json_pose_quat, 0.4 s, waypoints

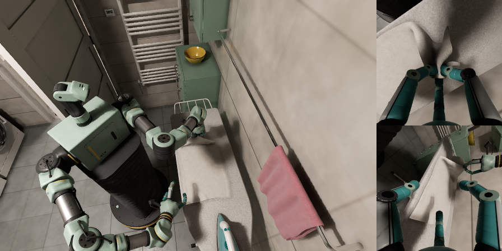R 464 52 1002, -39 82 -43, 60 58 56, 90, tips 0 -53 147, 45 26 147, -46 27 147. L 356 417 1006, -13 13 -98, -70 69 18, 5, tips 0 10 145, 6 -5 145, -11 -7 142. Camera 746 -144 2005, -38 47 -80, 81 58 -4
{"right": {"position": [0.464, 0.052, 1.002], "rotation": [0.332, -0.193, -0.824, -0.417], "gripper": 0.090, "thumb": [0.000, -0.053, 0.147], "index": [0.045, 0.026, 0.147], "middle": [-0.046, 0.027, 0.147]}, "left": {"position": [0.356, 0.417, 1.006], "rotation": [0.035, 0.383, -0.920, -0.083], "gripper": 0.005, "thumb": [0.000, 0.010, 0.145], "index": [0.006, -0.005, 0.145], "middle": [-0.011, -0.007, 0.142]}}

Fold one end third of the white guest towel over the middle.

{"right": {"index": [0.046, 0.027, 0.147]}, "left": {"position": [0.393, 0.378, 0.991], "rotation": [0.058, 0.380, -0.913, -0.138], "gripper": 0.016, "thumb": [0.000, -0.013, 0.130], "index": [-0.022, 0.013, 0.120], "middle": [0.008, 0.005, 0.128]}}
